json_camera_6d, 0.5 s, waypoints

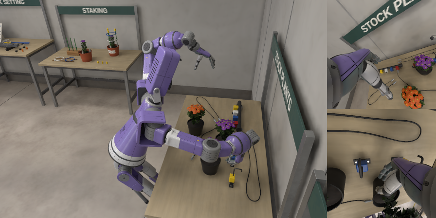R 392 289 1591, -65 15 74, 18 98 -5, 27, tips 15 26 124, 23 68 125, 7 68 125, -10 40 66. L 265 -270 1688, 5 84 54, -99 10 -6, 96, tips 15 12 123, 21 -106 124, 4 -106 125, -13 -107 122. Base. Camera 1231, -5 -84 -54
{"right": {"position": [0.392, 0.289, 1.591], "rotation": [0.738, -0.101, 0.667, 0.178, 0.983, -0.047], "gripper": 0.027, "thumb": [0.015, 0.026, 0.124], "index": [0.023, 0.068, 0.125], "middle": [0.007, 0.068, 0.125], "ring": [-0.010, 0.040, 0.066]}, "left": {"position": [0.265, -0.270, 1.688], "rotation": [0.104, 0.537, -0.837, -0.993, 0.101, -0.059], "gripper": 0.096, "thumb": [0.015, 0.012, 0.123], "index": [0.021, -0.106, 0.124], "middle": [0.004, -0.106, 0.125], "ring": [-0.013, -0.107, 0.122]}, "base": [0.000, 0.000, 0.000]}

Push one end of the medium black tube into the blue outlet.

{"right": {"position": [0.392, 0.299, 1.599], "rotation": [0.718, -0.031, 0.695, 0.076, 0.996, -0.035], "gripper": 0.027, "thumb": [0.015, 0.026, 0.124], "index": [0.023, 0.067, 0.126], "middle": [0.007, 0.068, 0.125], "ring": [-0.010, 0.040, 0.066]}, "left": {"position": [0.265, -0.270, 1.688], "rotation": [0.104, 0.537, -0.837, -0.993, 0.100, -0.059], "gripper": 0.096, "thumb": [0.015, 0.012, 0.123], "index": [0.021, -0.106, 0.124], "middle": [0.004, -0.106, 0.125], "ring": [-0.013, -0.107, 0.122]}, "base": [0.000, 0.000, 0.000]}
